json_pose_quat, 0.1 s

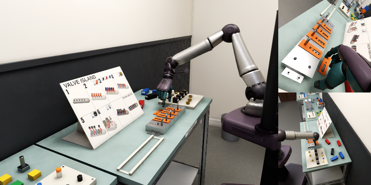R 439 264 55, 1 -3 -100, -39 92 -3, 50, tips 15 2 125, 15 91 125, 7 43 74, -10 41 66, -21 39 60. Base. Camera -401 1072 472, 77 -56 -29, -60 -80 -3
{"arm": {"position": [0.439, 0.264, 0.055], "rotation": [0.003, -0.200, 0.980, -0.014], "gripper": 0.050, "thumb": [0.015, 0.002, 0.125], "index": [0.015, 0.091, 0.125], "middle": [0.007, 0.043, 0.074], "ring": [-0.010, 0.041, 0.066], "little": [-0.021, 0.039, 0.060]}, "base": [0.000, 0.000, 0.000]}

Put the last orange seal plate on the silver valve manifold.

{"arm": {"position": [0.439, 0.264, 0.052], "middle": [0.007, 0.043, 0.073], "little": [-0.021, 0.040, 0.059]}}
